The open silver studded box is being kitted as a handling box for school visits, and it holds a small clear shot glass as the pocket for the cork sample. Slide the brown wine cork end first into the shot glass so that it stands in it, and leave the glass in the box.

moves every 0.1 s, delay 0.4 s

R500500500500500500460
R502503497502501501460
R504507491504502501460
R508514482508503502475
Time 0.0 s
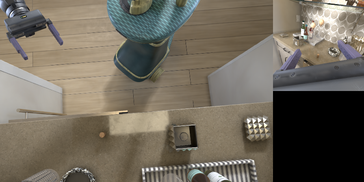C581 R424663308558507419427460444110e436605390

R512521474513505504500
R515525469516507505500
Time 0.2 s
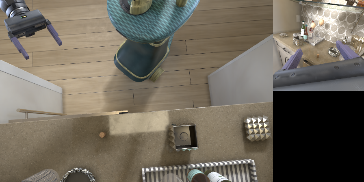C581 R424663308558508419427460444091e436605390

R516527467517507505500
R516529466517507504500
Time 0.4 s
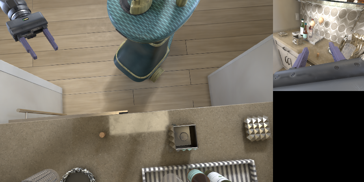C581 R426665305556511418426462444055e436605389

R517531464517507504500
R518531463517507503500
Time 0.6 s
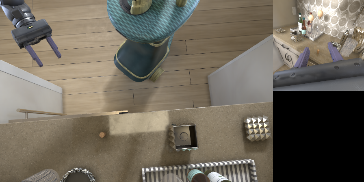C581 R428670299552522418425465443055e438603385

R519531462517506503500
R519532462515506502500
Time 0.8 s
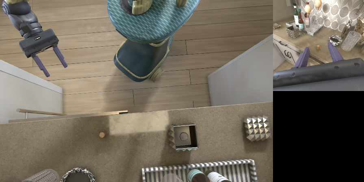C581 R432676291547534419423470443055e441601380

R519533461514506501500
R520533462512506499500
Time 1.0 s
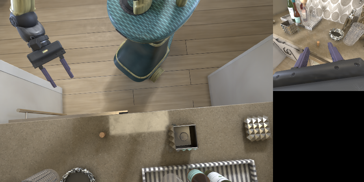C581 R435683283542545421421475444055e443600374

R520534462510505499500
R519536464509505498500
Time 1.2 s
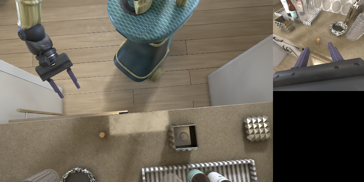C581 R441692273538556427419482445055e443601363

R517537465508505497500
R516538468506505497500
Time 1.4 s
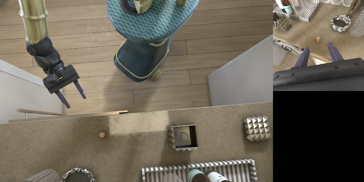C581 R444697267535562430417486446055e443602359

R514538473505505497500
R511531481503504498500
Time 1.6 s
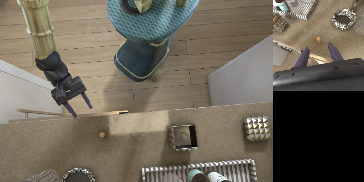C581 R448704259534566433415491448055e442606350

R507522488
R503511494
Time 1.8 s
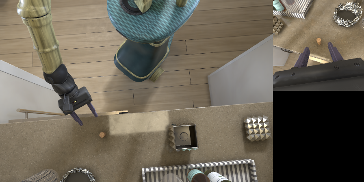C581 R452715249533569436412497452055e439615338

R500504498500500500500
hold
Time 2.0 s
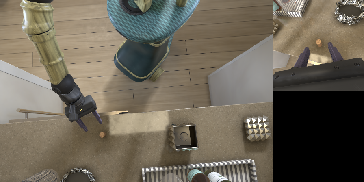C581 R454721246533570437411500454055e438618334

hold
hold
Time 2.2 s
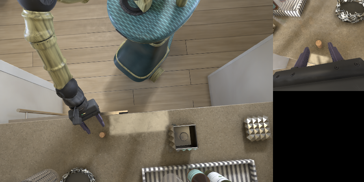C581 R456725244532571437411500455055e435623331

hold
R502504498
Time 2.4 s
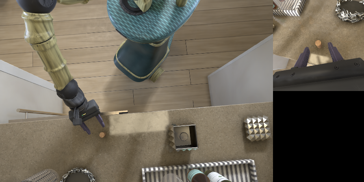C581 R456725243532571437411500455055e435624331

R504508495
R506514490
R508518487
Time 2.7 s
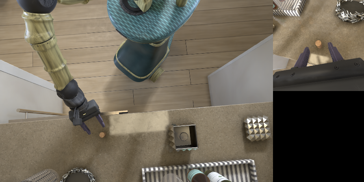C581 R456725243532571437411500455055e435624331

R508517487
R507513490
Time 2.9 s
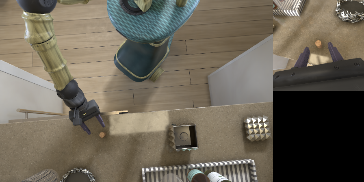C581 R456726243532571437411500455055e434625330

R505509492
R503507495
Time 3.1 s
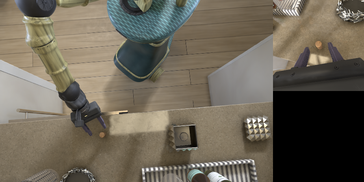C581 R457729241532571437411500455055e433628329

R502504497
hold
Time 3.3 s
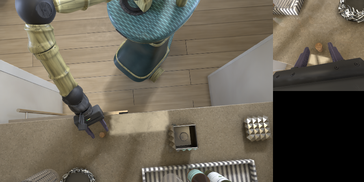C581 R459733238532571437411500454055e431633326

hold
hold
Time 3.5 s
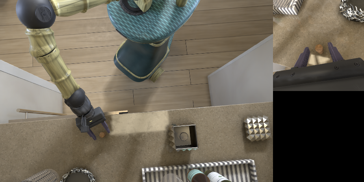C581 R460735236532571437411500455055e430637325

R500500500500500500462
hold
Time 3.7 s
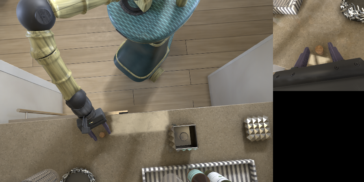C581 R461736235532571437411500455055e429638325

hold
hold
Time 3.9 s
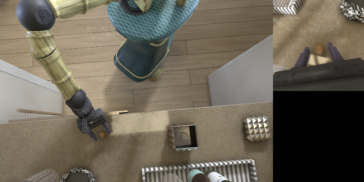C581 R460736236532571437411500455055e429638325

hold
hold
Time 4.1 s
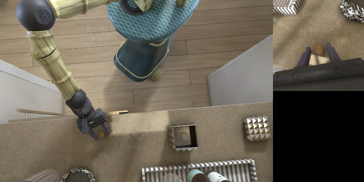C581 R460736235532571437411500455036e429638325

R502497500500500500492
R506492500
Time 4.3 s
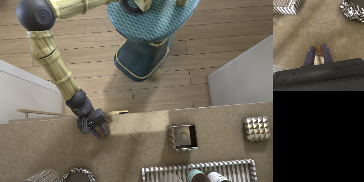C581 R460736235532571437411500455023e429639325

R512485500e492501510
R517478501500502500500e480511518
R519473502500503500500e482510518
R525467501500505500500e491503512
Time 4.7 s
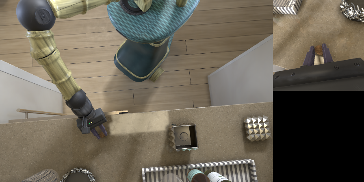C581 R461736235532571437411500455023e429638325

R533465500500506500500
R538466500500507500500
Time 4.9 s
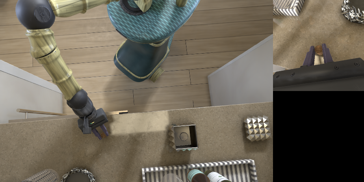C581 R463733235532571437411500455023e428638327

R540470500500508500500
R543477501500508500500
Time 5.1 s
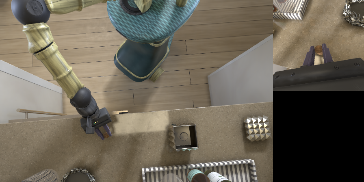C581 R467727236530571436410500457023e423640331

R547482501500508500500
R548488501500508500500
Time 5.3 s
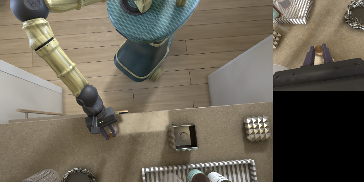C581 R474720236528571435408500461023e423640332

R549492501500508500500
R549496501500508500500
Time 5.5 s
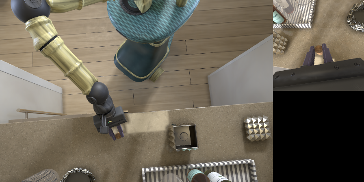C581 R482713236524571434406500466023e425638330

R549497502500507500500e535503467
R547498502500507500500
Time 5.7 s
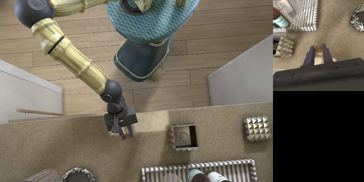C581 R492709236520571432404500472023e429637326

R542498502500507500500
R530498501500505500500
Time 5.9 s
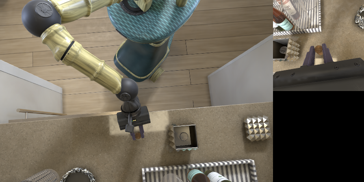C581 R505707236515571431402500479023e439637315

R519498501500503500500
R508499500
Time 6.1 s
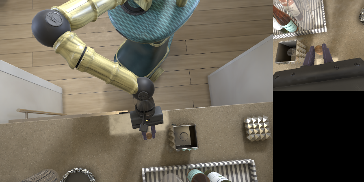C581 R513707236512571430401500483023e442637312

R502500500
hold
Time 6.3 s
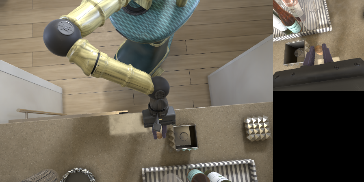C581 R522707237508571430401500489023e450637306

hold
R507500500
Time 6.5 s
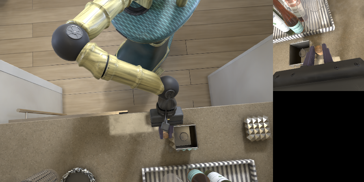C581 R527706237506571430400500491023e455637304

R515500499
R528500497
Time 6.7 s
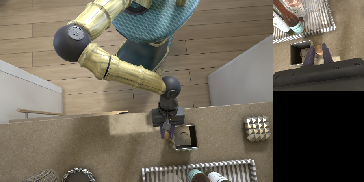C581 R527706237506571430400500491023e455637303

R537500496
R540506496
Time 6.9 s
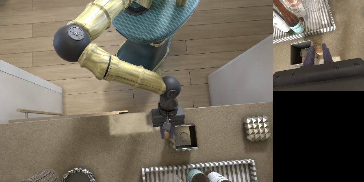C581 R528706237506571430400500491023e455637303

R537512496
R524518497
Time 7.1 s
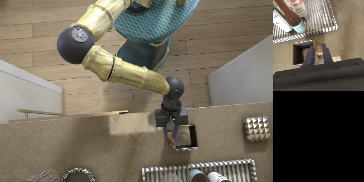C581 R532706236506571430400500491023e458637302

R510520499
R502519501e503518492
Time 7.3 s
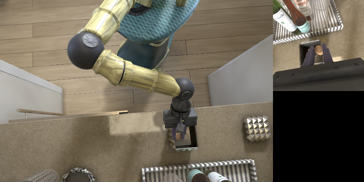C581 R542707235506571430400500491023e468639296

R500518501
R500519500
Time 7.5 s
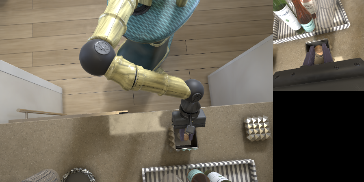C581 R548710234506571430400500491023e472641295

R500518500
R500516501
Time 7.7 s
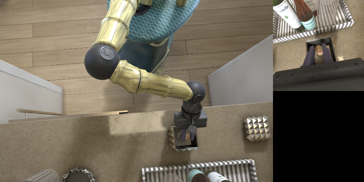C581 R549715234506571430400500491023e475644292

R500513501
R500508500
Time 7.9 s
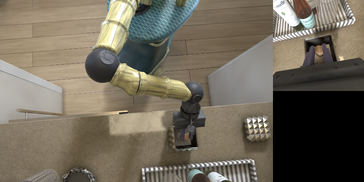C581 R549719234506571430400500491023e474648291

R500503500
hold
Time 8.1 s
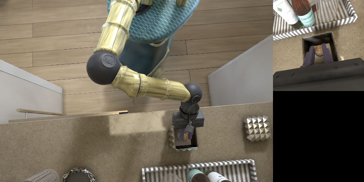C581 R549723234506571430400500491023e475650290

hold
hold
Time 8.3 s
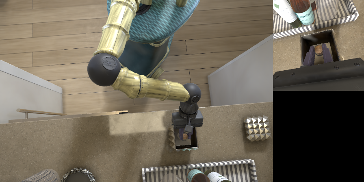C581 R549725234506571430400500491023e475652289

R500499500500500500514
R500499500500500500510
hold
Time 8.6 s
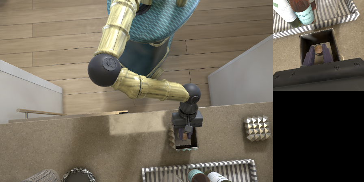C581 R549725234506571430400500491023e475653289

hold
R500499501
R500494503
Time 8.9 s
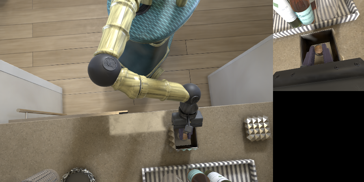C581 R549725234506571430400500491027e475653289

R499487505
R499476510
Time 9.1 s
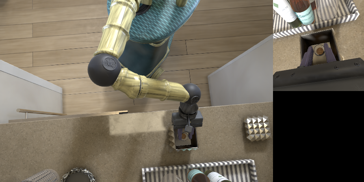C581 R549725234506571430400500491033e475653289

R498467516499500500500
R498462524496500500500
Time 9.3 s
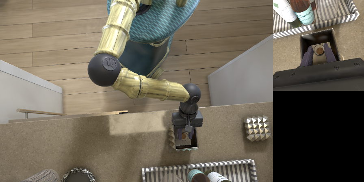C581 R549725234506571430400500491033e475653289

R497463530492500500500
R497468533490500499500
